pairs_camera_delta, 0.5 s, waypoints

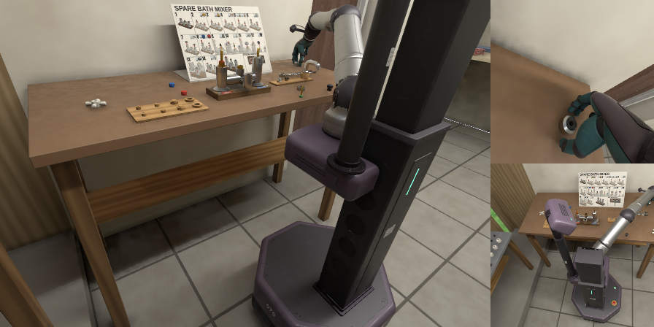R 279 -537 1426, -5 84 53, -20 -53 82, 51, tips 15 14 124, 24 80 125, 6 81 125, -10 40 66, -21 39 60. Base. Camera 1151, 5 -84 -53

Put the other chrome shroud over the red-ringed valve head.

position x=+0 y=+1 z=+1 grip=-11 thumb thumb_x=+0 thumb_y=+6 thumb_z=+0 index index_x=+0 index_y=-5 index_z=+0 middle middle_x=+0 middle_y=-5 middle_z=+0 little little_x=+1 little_y=+0 little_z=+0
